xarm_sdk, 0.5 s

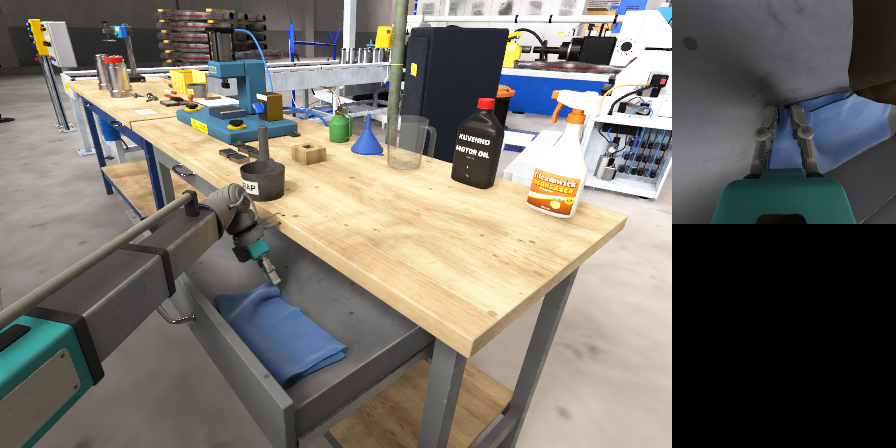R 422 -651 775, -43 -24 -87, -90 5 43, 14. Camera -212 -296 1277, 68 -58 -45, -64 -77 2
arm.set_servo_cartesian([421.6, -651.1, 775.5, 153.7, -13.4, -86.5])
arm.set_gripper_position(166)

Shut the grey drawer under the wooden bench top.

arm.set_servo_cartesian([437.3, -650.5, 777.3, 152.6, -13.7, -86.2])
arm.set_gripper_position(227)
